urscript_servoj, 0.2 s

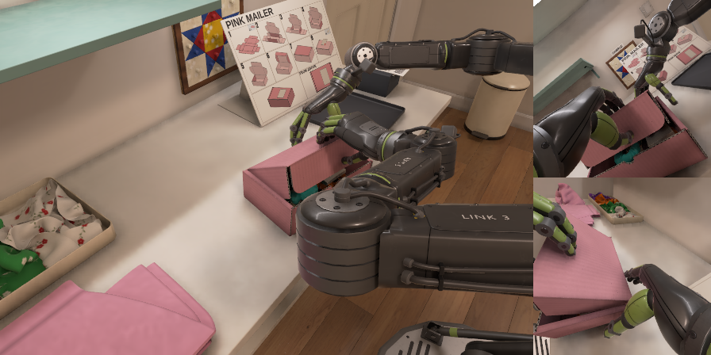R joints 65 44 -70 81 102 -54 -3, 540 -133 66, -28 38 -88, 81 59 0, 96, tips 15 -12 123, 21 108 123, 4 106 125, -13 107 122, -28 105 102. L joints 83 25 -105 126 1 -78 98, 466 -39 137, 54 -22 -82, -75 31 -58, 43, tips 15 -19 124, 21 -77 125, 4 -77 125, -12 -76 122, -27 -74 109. Torso joints 337. Base. Camera 274 599 596, 38 -67 -64, -87 -50 0
servoj([1.1378, 0.7656, -1.2149, 1.4094, 1.7805, -0.9399, -0.0507]) # right
rq_move(0) # right
set_thumb([0.015, -0.012, 0.123]) # right
set_index([0.021, 0.108, 0.123]) # right
set_middle([0.004, 0.106, 0.125]) # right
set_ring([-0.013, 0.107, 0.122]) # right
set_little([-0.028, 0.105, 0.102]) # right
servoj([1.4569, 0.4285, -1.8337, 2.1945, 0.0095, -1.3693, 1.7028]) # left
rq_move(140) # left
set_thumb([0.015, -0.019, 0.124]) # left
set_index([0.021, -0.077, 0.125]) # left
set_middle([0.004, -0.077, 0.125]) # left
set_ring([-0.012, -0.076, 0.122]) # left
set_little([-0.027, -0.074, 0.109]) # left
set_torso([0.337])
set_base([0.000, 0.000, 0.0000])

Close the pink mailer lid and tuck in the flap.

servoj([1.1374, 0.7651, -1.2144, 1.4088, 1.7823, -0.9411, -0.0543]) # right
set_index([0.022, 0.108, 0.124]) # right
set_ring([-0.012, 0.106, 0.122]) # right
set_little([-0.028, 0.104, 0.103]) # right
servoj([1.4365, 0.4330, -1.8471, 2.1928, -0.0444, -1.3709, 1.7170]) # left
rq_move(179) # left
set_thumb([0.015, -0.021, 0.124]) # left
set_index([0.021, -0.076, 0.125]) # left
set_middle([0.004, -0.075, 0.125]) # left
set_ring([-0.013, -0.076, 0.122]) # left
set_little([-0.027, -0.073, 0.109]) # left
set_base([0.000, 0.000, 0.0004])
